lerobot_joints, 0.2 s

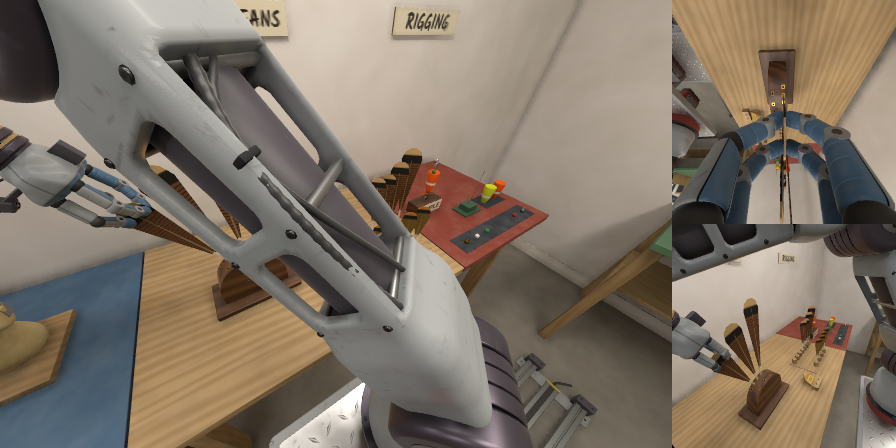R joints -42 34 73 -22 93 45, 752 304 330, 1 -50 -87, 100 0 1, 0, tips 19 -4 145, 18 6 146, -18 5 145, -18 -6 145. Torso joints 430. Base. Camera 276 147 590, 65 -38 -65, -51 -86 0
{"j1.pos": -41.9, "j2.pos": 34.0, "j3.pos": 72.9, "j4.pos": -22.1, "j5.pos": 93.5, "j6.pos": 44.9, "grip.pos": 0, "thumb_x.pos": 18.6, "thumb_y.pos": -4.3, "thumb_z.pos": 145.5, "index_x.pos": 18.4, "index_y.pos": 6.4, "index_z.pos": 145.6, "middle_x.pos": -18.4, "middle_y.pos": 5.2, "middle_z.pos": 145.3, "ring_x.pos": -18.4, "ring_y.pos": -5.8, "ring_z.pos": 145.1, "t1.pos": 430.0, "forward.pos": 0.0, "left.pos": 0.0, "turn_left.pos": 0.0}

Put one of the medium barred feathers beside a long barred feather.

{"j1.pos": -41.9, "j2.pos": 34.1, "j3.pos": 72.7, "j4.pos": -22.1, "j5.pos": 93.7, "j6.pos": 44.8, "grip.pos": 0, "thumb_x.pos": 18.6, "thumb_y.pos": 3.7, "thumb_z.pos": 141.5, "index_x.pos": 18.4, "index_y.pos": -5.6, "index_z.pos": 139.1, "middle_x.pos": -18.4, "middle_y.pos": -5.8, "middle_z.pos": 139.8, "ring_x.pos": -18.4, "ring_y.pos": 4.3, "ring_z.pos": 140.0, "t1.pos": 429.9, "forward.pos": 0.0, "left.pos": 0.0, "turn_left.pos": 0.0}
